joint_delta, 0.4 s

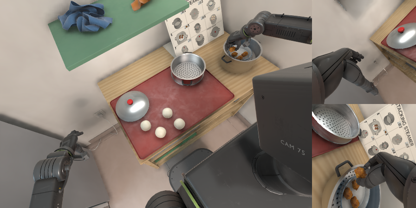R joints 90 84 -103 94 79 -49 -3, 489 -495 156, -10 -24 -97, 96 24 -16, 13, tips 13 22 104, 13 59 105, 6 37 57, -8 34 51, -18 34 46. L joints 121 99 -126 120 -110 47 -160, 449 405 208, 9 -1 -100, -99 14 -9, 81, tips 13 10 103, 18 -89 104, 3 -90 105, -11 -90 102, -24 -88 86. Torso joints 737. Base. Camera 133 146 793, 44 -15 -89, -53 -84 -13

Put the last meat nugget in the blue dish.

R470453471260670567290487t500504499i500496499m500500500r500500500l500500500 L499499499499499498501500 T501 B500500500
